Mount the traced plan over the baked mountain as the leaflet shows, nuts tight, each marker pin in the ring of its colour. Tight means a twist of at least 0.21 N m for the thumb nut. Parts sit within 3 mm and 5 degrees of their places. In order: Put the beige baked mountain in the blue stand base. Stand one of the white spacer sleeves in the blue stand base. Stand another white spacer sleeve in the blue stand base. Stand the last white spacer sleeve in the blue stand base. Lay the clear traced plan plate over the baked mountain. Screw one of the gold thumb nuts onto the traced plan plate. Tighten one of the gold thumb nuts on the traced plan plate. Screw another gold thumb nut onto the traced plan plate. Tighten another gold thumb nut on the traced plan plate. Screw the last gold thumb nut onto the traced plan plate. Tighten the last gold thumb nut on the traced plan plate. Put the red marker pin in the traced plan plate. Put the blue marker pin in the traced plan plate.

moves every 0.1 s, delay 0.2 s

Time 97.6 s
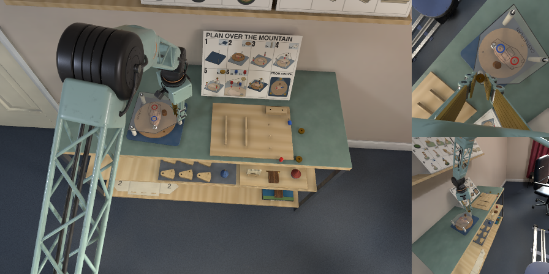C563 R474777415499600499457500590025e458608337

R500500500500540500500
R500500500500540500500
R500500500500541500500
R500500499501541500500
R500500499501540500500
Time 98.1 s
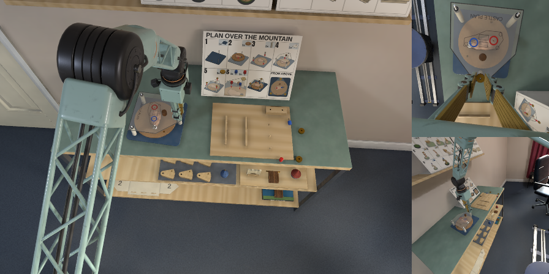C563 R474777418499600500533500595025e458609338

R500500499500540500500
R500500499500540500500
R500500499500540500500
R500500499500540500500
R500500500500541500500
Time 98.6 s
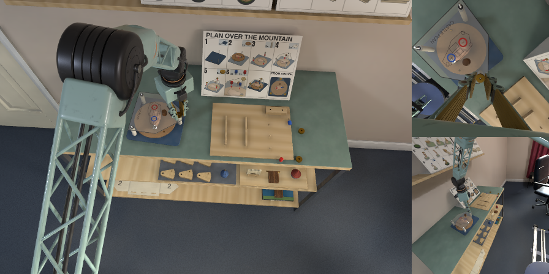C563 R475777419500600502590499544025e458608337

R500500500500541500500
R500500500500540500500
R500500500500540500500
R500500499501540500500
R500500499501540500500
